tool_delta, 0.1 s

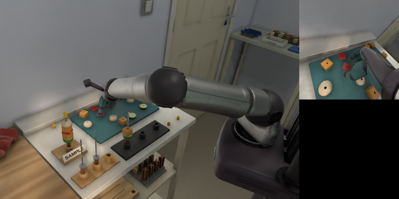R -156 675 909, -31 95 1, 3 0 100, 22, tips 15 21 125, 15 73 125, 6 43 74, -10 40 66, -21 39 60. Camera 710, 5 55 83, 100 -9 0

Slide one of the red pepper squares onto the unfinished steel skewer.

R497500509500500500494t500506500i500496500m500500500l500500499
